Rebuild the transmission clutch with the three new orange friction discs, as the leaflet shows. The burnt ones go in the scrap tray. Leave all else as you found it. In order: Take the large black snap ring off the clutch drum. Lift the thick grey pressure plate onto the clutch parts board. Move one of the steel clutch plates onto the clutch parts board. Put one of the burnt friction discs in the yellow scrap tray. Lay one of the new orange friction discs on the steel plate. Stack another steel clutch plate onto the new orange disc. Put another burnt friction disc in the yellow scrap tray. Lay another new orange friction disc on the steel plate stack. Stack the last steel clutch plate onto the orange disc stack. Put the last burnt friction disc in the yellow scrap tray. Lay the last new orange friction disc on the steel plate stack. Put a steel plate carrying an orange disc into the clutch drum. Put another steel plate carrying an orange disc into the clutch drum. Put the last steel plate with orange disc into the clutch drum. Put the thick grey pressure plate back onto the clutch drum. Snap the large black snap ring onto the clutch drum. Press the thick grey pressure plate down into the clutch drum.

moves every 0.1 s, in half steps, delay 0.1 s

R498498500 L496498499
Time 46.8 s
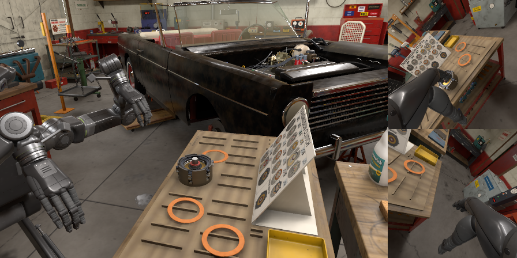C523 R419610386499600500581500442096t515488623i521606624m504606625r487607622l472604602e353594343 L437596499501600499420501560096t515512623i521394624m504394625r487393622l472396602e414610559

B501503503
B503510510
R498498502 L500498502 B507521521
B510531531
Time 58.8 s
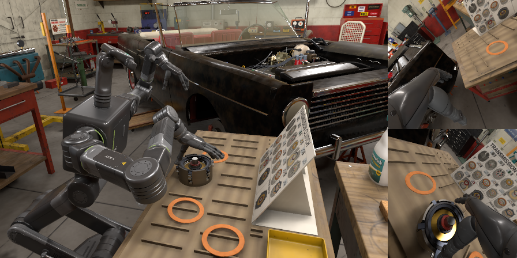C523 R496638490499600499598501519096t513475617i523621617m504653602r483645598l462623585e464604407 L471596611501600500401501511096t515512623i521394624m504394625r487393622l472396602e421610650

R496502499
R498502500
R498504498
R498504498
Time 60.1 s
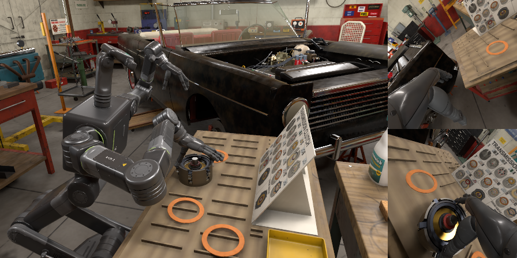C523 R496640490499600499598501518096t511475617i523622617m504653602r483645598l462623585e464605407 L471596611501600500401501511096t515512623i521394624m504394625r487393622l472396602e421610650

Rt500501501i500506496
hold
Rt499500500i500501499
Rt497502500i500496502
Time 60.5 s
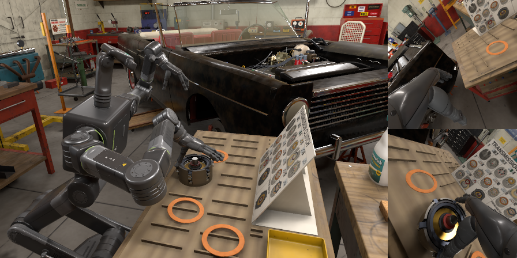C523 R496640490499600499598501518096t510475617i523626614m504653602r483645598l462623585e464605407 L471596611501600500401501511096t515512623i521394624m504394625r487393622l472396602e421610650

R498498500t502502501i500496503r500501499
R498496500t504502502i500497502
R498494502t505501501r500501498
R498494502t501502501r500502498
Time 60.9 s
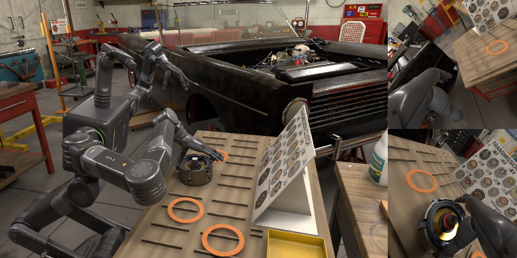C523 R496640490499600499598501518096t511476617i523622616m504653602r482646597l462623585e464605407 L471596611501600500401501511096t515512623i521394624m504394625r487393622l472396602e421610650

Rt497503501r499503496
Rt499500500r499503496
Rt501498500r499500500
Rt503502501i500498501r500499501
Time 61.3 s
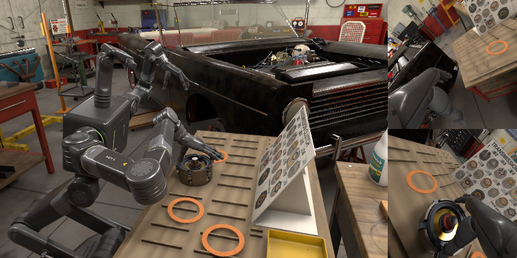C523 R496639490499600499598501519096t511478619i523621617m504653602r482648593l462623585e464605407 L471596611501600500401501511096t515512623i521394624m504394625r487393622l472396602e421610650

Rt504515506i499495503
Ri499491504r500501498
Rt501510503i499491504
Ri499491504r500503496
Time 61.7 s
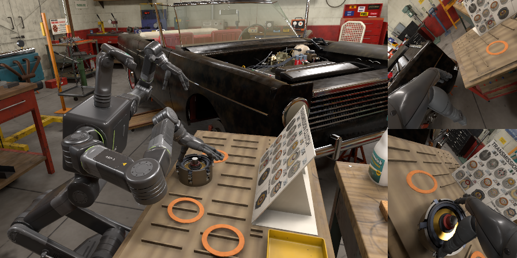C523 R495639490499600499598501519096t514483621i522616620m504653602r482645597l462623585e464605407 L471596610501600500401501511096t515512623i521394624m504394625r487393622l472396602e421610650

Ri499490504
hold
Rt501506503r500502497
hold
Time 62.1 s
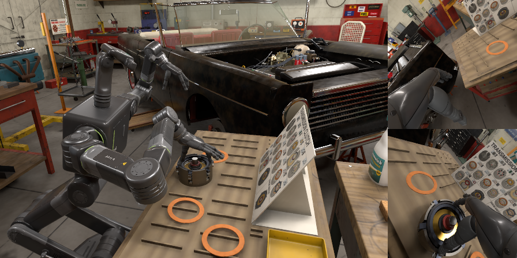C523 R496639490499600499598501519096t514486621i522610622m504653602r482647596l462623585e464604407 L471596611501600500401501511096t515512623i521394624m504394625r487393622l472396602e421610650

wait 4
Rt501505502
hold
hold
Rt500494498i501505498
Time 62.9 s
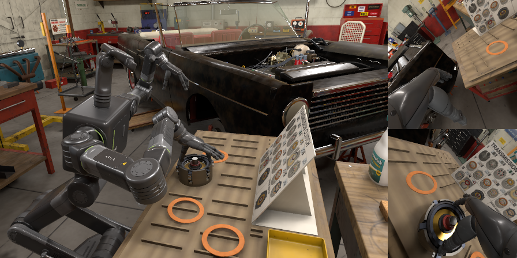C523 R496639490499600499598501519096t514486622i522609622m504653602r482646596l462623585e464604407 L471596611501600500401501511096t515512623i521394624m504394625r487393622l472396602e421610650

Rt500489495i501504498
Rt500486493
Rt500494497i501504498
Rt500502501i501504498
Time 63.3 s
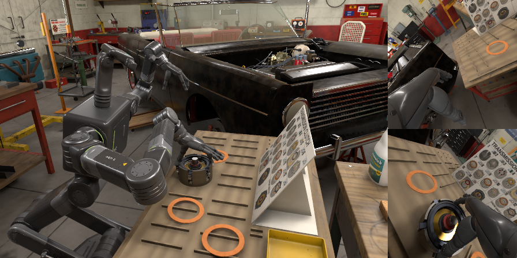C523 R496639490499600499598501519096t514474617i522613621m504653602r482646596l462623585e464605407 L471596610501600500401501511096t515512623i521394624m504394625r487393622l472396602e421610650

Rt500506503i500505497
hold
Rt499503501i499500500
Rt497502501i500498502
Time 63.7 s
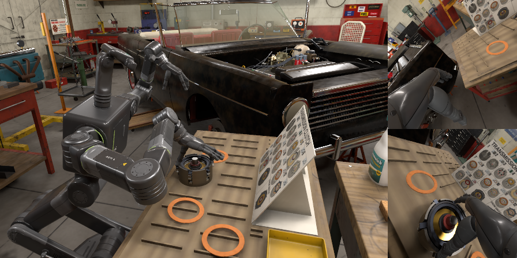C523 R496639490499600499598501519096t514478619i523618617m504653602r482647596l462623585e464605407 L471596611501600500401501511096t515512623i521394624m504394625r487393622l472396602e421610650

Rt497503501
Rt496503501i500501500
Rt496504501
Rt498504501i500502499
hold
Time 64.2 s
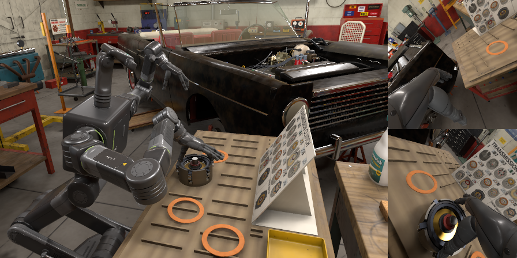C523 R496639490499600499598501519096t511481620i523618619m504653602r482647596l462623585e464605407 L471596611501600500401501511096t515512623i521394624m504394625r487393622l472396602e421610650

R498500498t500502501i500501499
R498502498t502499500
Rt501498499i500502499r500502497
R498504500t499499499
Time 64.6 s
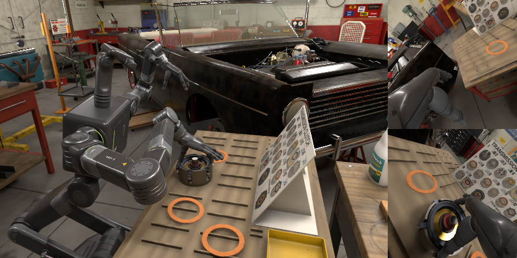C523 R496639490499600499598501518096t511481620i522617619m504653602r482647596l462623585e464605407 L471596611501600500401501511096t515512623i521394624m504394625r487393622l472396602e421610650

R498504500t499499499i500504498
Rt501497499i500504498
R498498498t503496499i501504498
Rt502497499i501500500
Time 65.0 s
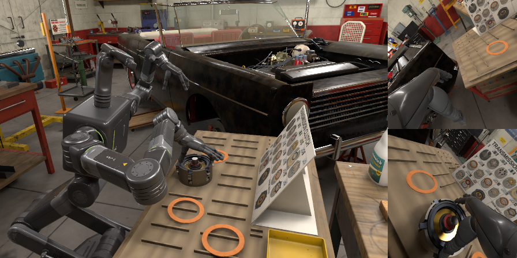C523 R496640490499600499598501518096t511479618i523621617m504653602r482647596l462623585e464605407 L471596611501600500401501511096t515512623i521394624m504394625r487393622l472396602e421610650

Rt499501500i500497501
Rt498505502i500499501
Rt500506503
Rt502506503i500504498
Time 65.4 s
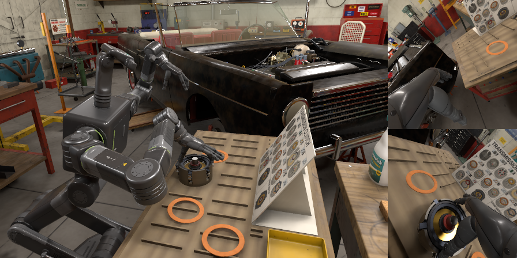C523 R496640490499600499598501519096t511478618i523619618m504653602r482647596l462623585e464605407 L471596611501600500401501511096t515512623i521394624m504394625r487393622l472396602e421610650

Rt500505502i498492504
Rt501510504
Rt500516506i499491505
R498500500i499491504
Ri500491504
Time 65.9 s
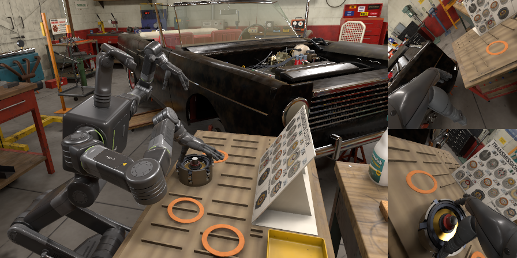C523 R496639490499600499598501519096t511482620i521615620m504653602r482647596l462623585e464605407 L471596611501600500401501511096t515512623i521394624m504394625r487393622l472396602e421610650

hold
Rt502512504
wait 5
R498500498
R498498498
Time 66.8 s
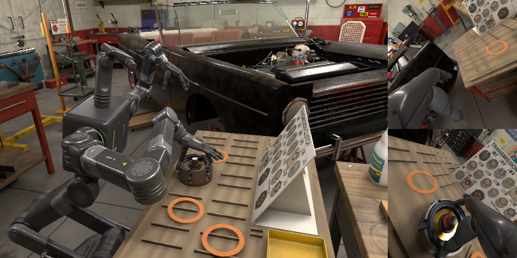C523 R496639490499600499598501519096t511483620i522613621m504653602r482647595l462623585e464605407 L471596611501600500401501511096t515512623i521394624m504394625r487393622l472396602e421610650

hold
R498498498
hold
R498500498
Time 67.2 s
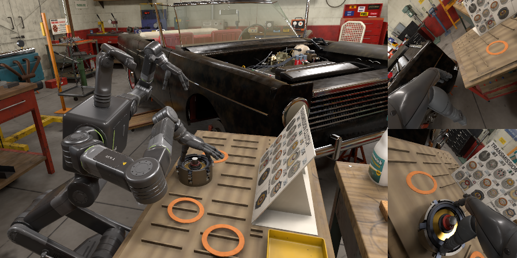C523 R496638490499600499598501519096t512488623i522610622m504653602r482647595l462623585e464604407 L471596611501600500401501511096t515512623i521394624m504394625r487393622l472396602e421610650

R498500498t500506502
hold
Rt500504501
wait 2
R498496498
R498488498
R498476498t500504501
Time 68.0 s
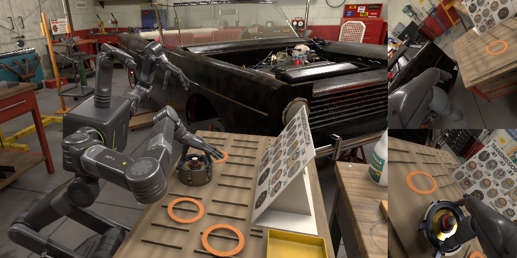C523 R496638490499600499598501519096t512490623i522609623m504653602r482647595l462623585e464604407 L471596611501600500401501511096t515512623i521394624m504394625r487393622l472396602e421610650

R494468499t499505501i500496501
R484464496500498500500
R498506498500500500500
hold
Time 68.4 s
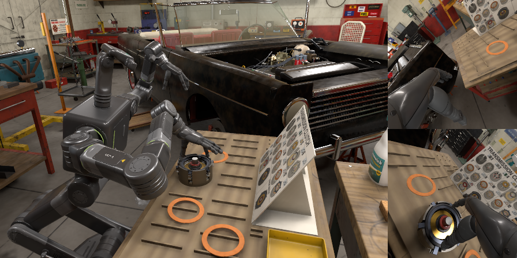C523 R494632490499600499598501519096t511496624i521603625m504653602r482647595l462623585e464601407 L471596611501600500401501511096t515512623i521394624m504394625r487393622l472396602e421610650

hold
hold
R498498500
Rt503493499i494501500m499466522r501471522l505473518
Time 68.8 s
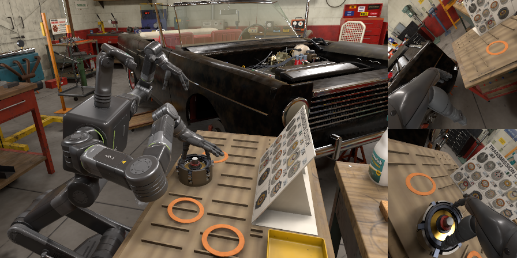C523 R496635490499600499598501519096t511497624i522603625m504653602r482647595l462623585e464602407 L471596610501600500401501511096t515512623i521394624m504394625r487393622l472396602e421610650

Rt504491498i494502499m500415516r504422522l514432510
Rm502399476r507400484l516422475
Rt502496499m502432454r507429448l510450457
Rt502498500l503485471
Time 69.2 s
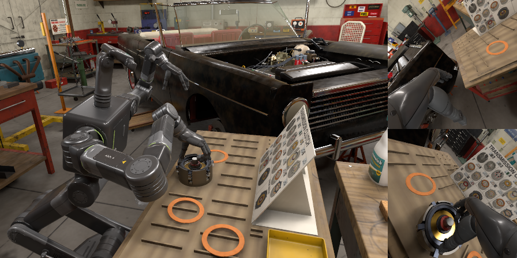C523 R496635490499600499598501519075t515489623i516605624m505553601r488551601l478543580e464602407 L471596611501600500401501511096t515512623i521394624m504394625r487393622l472396602e421610650

Rr501497479l501499493
Rt499500500m501499494l500500496
Rm501500495l500501497
Rl500501497
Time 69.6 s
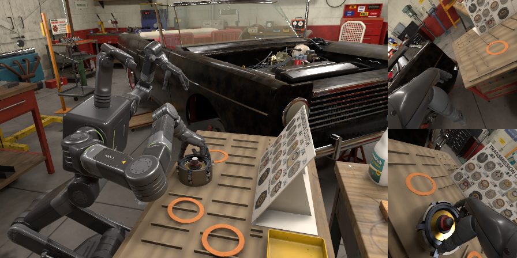C523 R496635490499600499598501519072t516488623i516605624m506543576r490540567l479539561e464602407 L471596611501600500401501511096t515512623i521394624m504394625r487393622l472396602e421610650

Rm500500499l500500499
Rt500507502i499491502
R495498497t500513502i499486502
R493498496t500515500i500484496
R491496496t500511497i500488492
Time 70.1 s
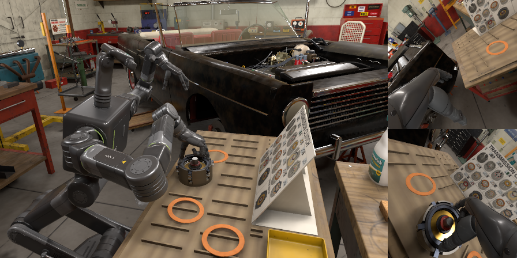C523 R496635490499600499598501519061t515494625i515597625m506543574r490540566l479539560e464602407 L471596611501600500401501511096t515512623i521394624m504394625r487393622l472396602e421610650

R490496498500498500500t500508493i501489485
R490496498t500510486i501489487
R490496498t501510485i502490491
R493496496t501510489i501491497
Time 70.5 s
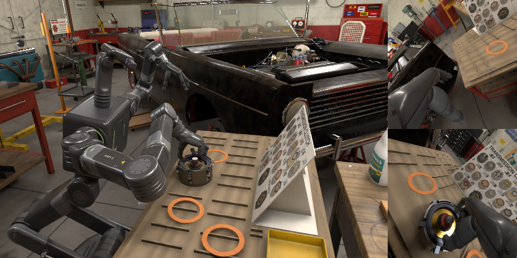C523 R494635490499600499598501519036t515510617i516578611m506543574r490540566l478539560e464602407 L471596611501600500401501511096t515512623i521394624m504394625r487393622l472396602e421610650

R492496498500498500500t501511495i501490499
R492496498t501510499i500495500
R493496496t501510500i501495500
R491498496
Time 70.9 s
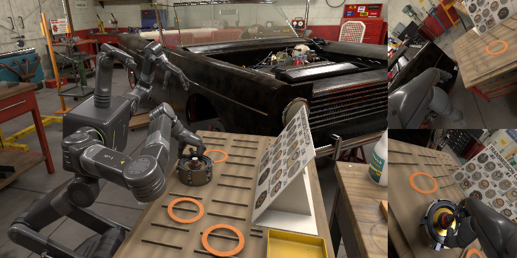C523 R493635490499600499598501520019t517522607i517567607m506543574r490540566l478539560e464602406 L471596611501600500401501511096t515512623i521394624m504394625r487393622l472396602e421610650

R491498496t499496499r500500499
R491496496500498500500t500497499i501495499m500500498r500500498l500500498
R491496496t501501500i500499500m499500500r499500500l501500500
R491496496t501503500r500500501
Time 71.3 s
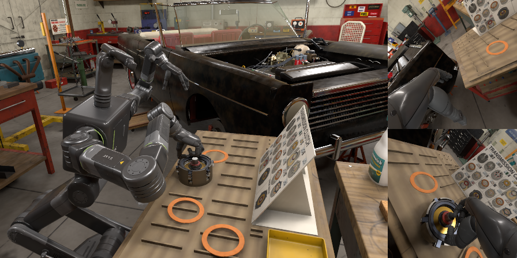C523 R492634489499600499598501520013t517526606i518564608m506543574r490540566l478539560e463602406 L471596611501600500401501511096t515512623i521394624m504394625r487393622l472396602e421610650

R492496498t500503500m500500501l500500501
R492498498t500501499i500498499r500500499l500500499
R490498498500498498500t500502500i499500500r500501500l500500499
R491498496l501500500
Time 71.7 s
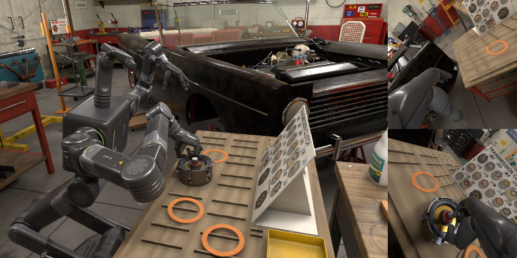C523 R490634489499600499598501521009t518529606i518563607m506543574r490540566l479539560e463602405 L471596611501600500401501511096t515512623i521394624m504394625r487393622l472396602e421610650

R491496496i500501501r500500501l500500501
R492498498
R492498498500498500500
R490498498
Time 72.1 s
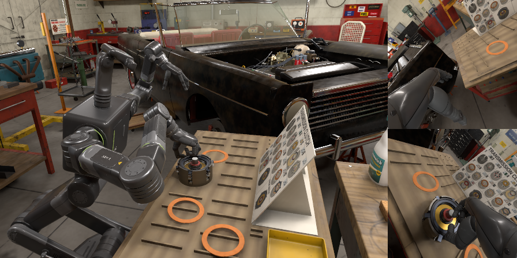C523 R489634488500600499598500522008t518531606i518563608m506543574r490540566l479539560e462602405 L471596610501600500401501511096t515512623i521394624m504394625r487393622l472396602e421610650

R490496498
R491496496
R491496496
R491496496500498500500
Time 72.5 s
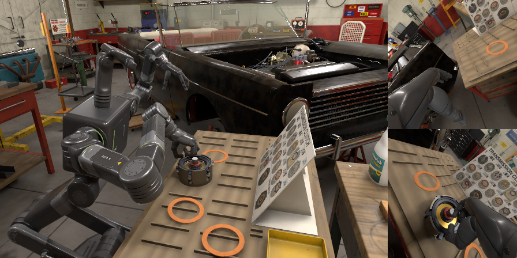C523 R487634488500600499597500523008t518531606i518563608m506543574r490540567l478539560e462601404 L471596611501600500401501511096t515512623i521394624m504394625r487393622l472396602e421610650

R493496496
R493496496
R490496498
R490496498
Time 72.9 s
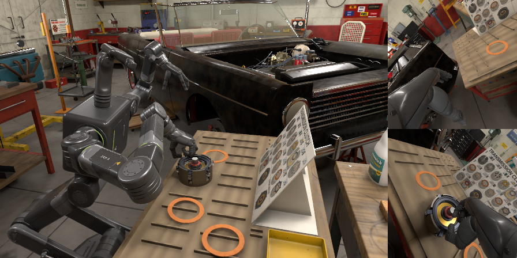C523 R486633488500600499597500524008t518531606i518563608m506543574r490540567l478539560e461601404 L471596611501600500401501511096t515512623i521394624m504394625r487393622l472396602e421610650

R490496498502498500500
R493496496
R493498496500498500500
R493498496
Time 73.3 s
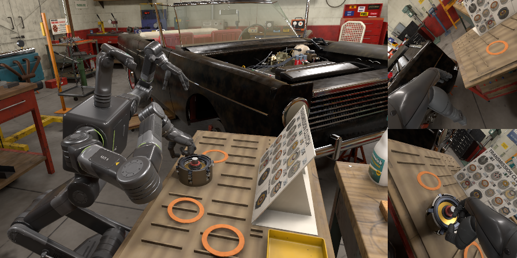C523 R484633488500600500597500524008t518531606i518563608m506543574r490540567l478539560e461601403 L471596611501600500401501511096t515512623i521394624m504394625r487393622l472396602e421610650

R491498496
R491496496
R490496498500498500500
R490498498
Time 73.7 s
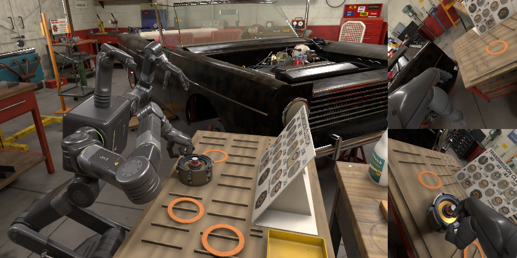C523 R483633487500600499597500525008t518531606i518563608m506543574r490540567l478539560e460601403 L471596611501600500401501511096t515512623i521394624m504394625r487393622l472396602e421610650

R492498498
R495498497
hold
hold
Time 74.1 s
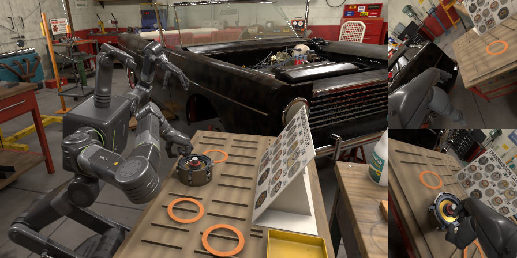C523 R482632487500600499597500526008t518531606i518563608m506543574r490540567l478539560e460600402 L471596611501600500401501511096t515512623i521394624m504394625r487393622l472396602e421610650

hold
R498500500t500501499i500498499r500500499
R498502498t500504499i500496498m500500498r500500498l501500498
R498508498t500501500i500499500m500501500r500500499l501500500
R501514496t500503499i500498499m500500499r500500499l500500499
R499518496t500499501i500501501m500500501r500500501l500500501
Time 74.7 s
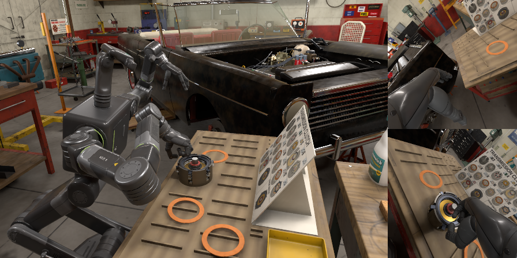C523 R482634487500600499597501526005t518533606i518561607m506544573r490540565l479539559e460601402 L471596611501600500401501511096t515512623i521394624m504394625r487393622l472396602e421610650

R499520496m500500501
R498520498
R498518498
R498512498
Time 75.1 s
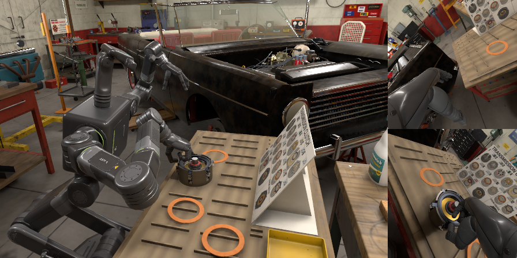C523 R482638486500600499597501526005t518532606i518562608m506543574r490540566l479539560e459604401 L471596610501600500401501511096t515512623i521394624m504394625r487393622l472396602e421610650

R498506498
R498502498
hold
hold
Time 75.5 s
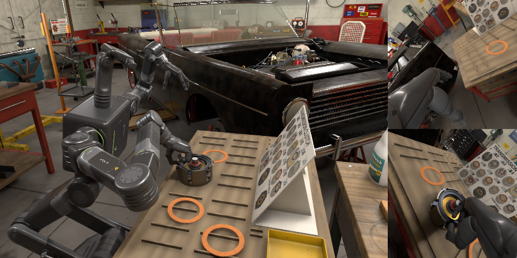C523 R482640486500600499597500526006t518532606i518562608m506543574r490540566l479539560e459605401 L471596611501600500401501511096t515512623i521394624m504394625r487393622l472396602e421610650

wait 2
R498500498
R498502498
hold
R498502500
R498502500
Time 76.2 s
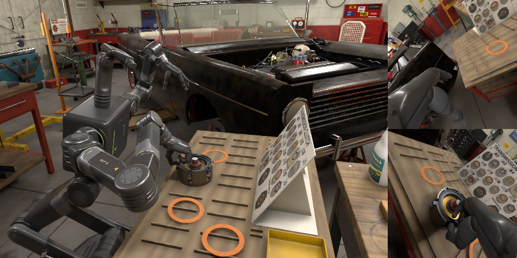C523 R482640486500600499597501526006t518532606i518562608m506543574r490540566l479539560e459605401 L471596611501600500401501511096t515512623i521394624m504394625r487393622l472396602e421610650

R498502500
R498502498
R498502498
R498502498
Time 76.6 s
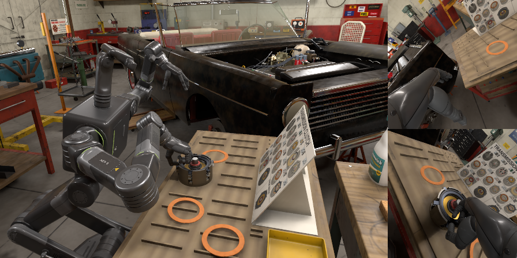C523 R482641486500600499597500526006t518532606i518562608m506543574r490540566l479539560e459606401 L471596611501600500401501511096t515512623i521394624m504394625r487393622l472396602e421610650

R498502500
R498502498
R498502498
R498502498
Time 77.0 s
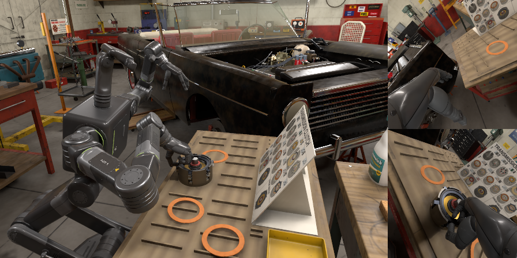C523 R482642486500600499597500526006t518532606i518562608m506543574r490540566l479539560e459606401 L471596611501600500401501511096t515512623i521394624m504394625r487393622l472396602e421610650

R498504500
R498504500
R498498498
R500498498
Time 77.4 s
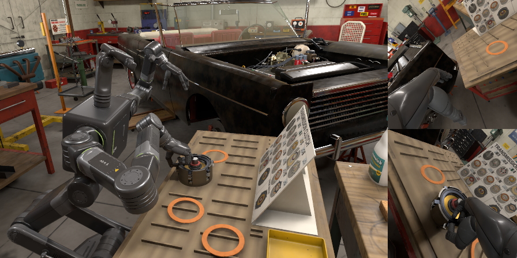C523 R482642486500600499597500526005t518532606i518562608m506543574r490540566l479539560e459607401 L471596611501600500401501511096t515512623i521394624m504394625r487393622l472396602e421610650

hold
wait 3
Rt500501500i500499500
R498498500
Rt500504498i500496498m500500498r500500498l500500498
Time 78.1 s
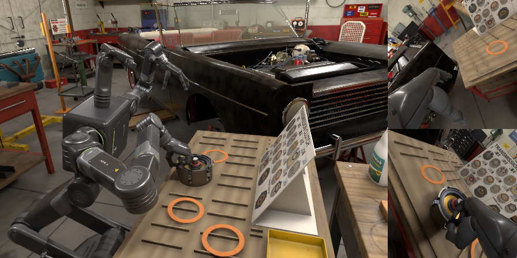C523 R482642486500600499597500526005t518533606i518561608m506543574r490540566l479539560e459607401 L471596611501600500401501511096t515512623i521394624m504394625r487393622l472396602e421610650

R500498500t500506497i501494497m500500497r500500497
Rt500506498m500500497r500500497l501500497
Rt500499502i500501502m500500502r500500502l500500501
Rt500496502m500500502r500500502
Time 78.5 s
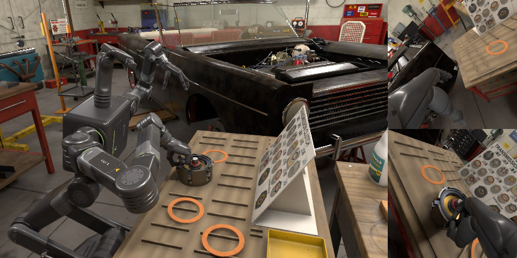C523 R482642486500600499597500526000t518538604i519556605m506543571r490540564l479539558e459607401 L471596611501600500401501511096t515512623i521394624m504394625r487393622l472396602e421610650

Ri499503502m500500502l500500502
Rt500499500m500500501r500500501
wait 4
R498500500
hold
R498502498
R498504498
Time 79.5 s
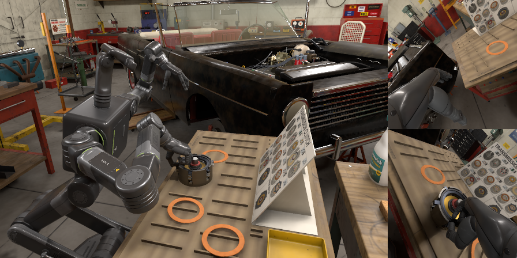C523 R482642487500600499597500526001t518535606i518559608m506543574r490540566l479539559e459607401 L471596611501600500401501511096t515512623i521394624m504394625r487393622l472396602e421610650

hold
hold
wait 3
Rt500504501i500497501
Rt500505500i501496500
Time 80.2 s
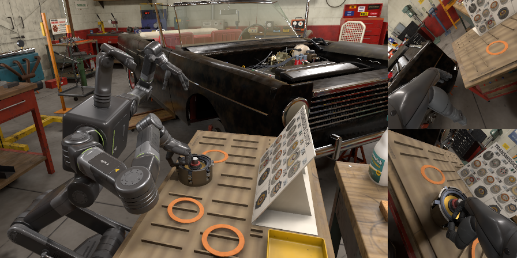C523 R482642486500600499597500526001t518535606i518559607m506543574r490540566l479539559e459607401 L471596611501600500401501511096t515512623i521394624m504394625r487393622l472396602e421610650

Rt500504500i501496500
R497500497t500497500i501496501
Rt500499499i500499500
R496502499t500501498i500497498m500500498r500501498l500500499
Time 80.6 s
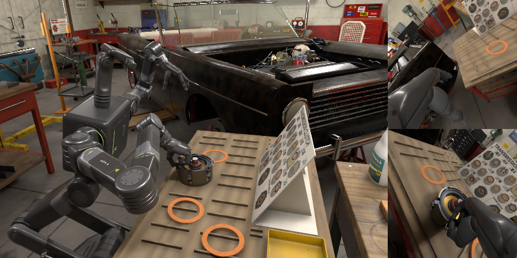C523 R482642486500600500597500526000t518537606i519555608m506543574r490540566l479539559e459607401 L471596611501600500401501511096t515512623i521394624m504394625r487393622l472396602e421610650

Rt500504498i500496498m500500497r500500497l500500498
Rt500504499m500500497r500500497l500500497
R497500497i501495498m500500497r500500497
Rt501504498i501494497m500500497l501501498
